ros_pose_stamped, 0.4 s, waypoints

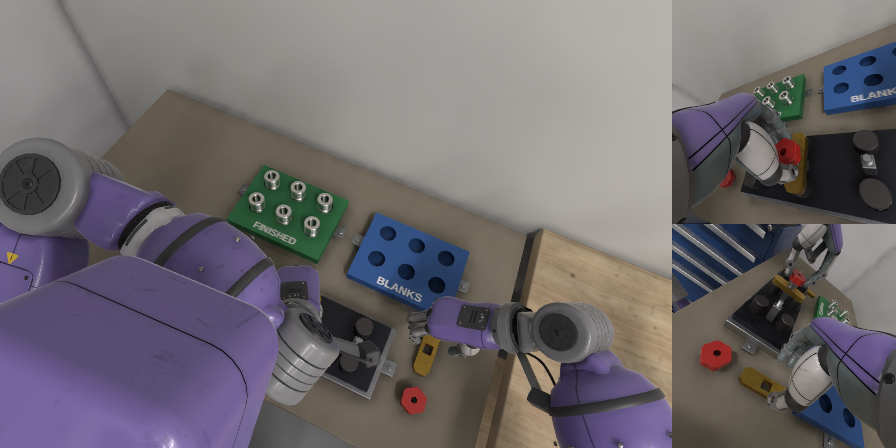R 481 -210 61, 0 0 -100, 0 100 0, 45, tips 15 17 124, 24 76 126, 6 77 125, -10 40 66. L 424 -1 105, 0 0 -100, -87 -49 0, 34, tips 14 -22 124, 24 -70 125, 5 -72 126, -10 -43 56. Camera 262 -84 709, 46 15 -87, 42 -91 7
right_pose: {position: {x: 0.4807, y: -0.2104, z: 0.0613}, orientation: {x: 0.002, y: -1.000, z: -0.001, w: 0.002}}
right_gripper: {position: 0.0449}
right_thumb: {thumb_x: 0.0152, thumb_y: 0.0168, thumb_z: 0.1242}
right_index: {index_x: 0.0238, index_y: 0.0765, index_z: 0.1255}
right_middle: {middle_x: 0.0064, middle_y: 0.0769, middle_z: 0.1252}
right_ring: {ring_x: -0.0099, ring_y: 0.0403, ring_z: 0.0656}
left_pose: {position: {x: 0.4245, y: -0.0012, z: 0.1053}, orientation: {x: 0.864, y: -0.504, z: 0.000, w: 0.002}}
left_gripper: {position: 0.0338}
left_thumb: {thumb_x: 0.0139, thumb_y: -0.0222, thumb_z: 0.1242}
left_index: {index_x: 0.0244, index_y: -0.0701, index_z: 0.1254}
left_middle: {middle_x: 0.0054, middle_y: -0.0719, middle_z: 0.1258}
left_ring: {ring_x: -0.0099, ring_y: -0.0432, ring_z: 0.0557}

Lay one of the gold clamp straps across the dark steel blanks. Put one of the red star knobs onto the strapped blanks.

right_gripper: {position: 0.0450}
right_thumb: {thumb_x: 0.0154, thumb_y: 0.0169, thumb_z: 0.1242}
right_middle: {middle_x: 0.0064, middle_y: 0.0770, middle_z: 0.1252}
right_ring: {ring_x: -0.0099, ring_y: 0.0397, ring_z: 0.0656}
left_pose: {position: {x: 0.4245, y: -0.0013, z: 0.1017}, orientation: {x: 0.856, y: -0.517, z: 0.000, w: 0.002}}
left_gripper: {position: 0.0190}
left_thumb: {thumb_x: 0.0164, thumb_y: -0.0391, thumb_z: 0.1197}
left_index: {index_x: 0.0231, index_y: -0.0621, index_z: 0.1233}
left_middle: {middle_x: 0.0054, middle_y: -0.0629, middle_z: 0.1228}
left_ring: {ring_x: -0.0099, ring_y: -0.0433, ring_z: 0.0557}
